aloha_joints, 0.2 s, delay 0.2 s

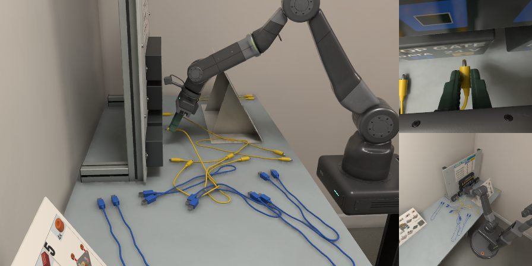R joints 13 45 74 9 35 -19, 685 -184 75, 44 0 -90, 0 -100 0, 12. Torso joints 437. Base. Camera 713 1087 613, -9 -91 -40, -100 9 2
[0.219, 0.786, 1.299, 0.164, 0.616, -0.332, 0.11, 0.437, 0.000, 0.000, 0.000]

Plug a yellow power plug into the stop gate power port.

[0.222, 0.798, 1.273, 0.181, 0.628, -0.351, 0.00, 0.437, 0.000, 0.000, 0.000]
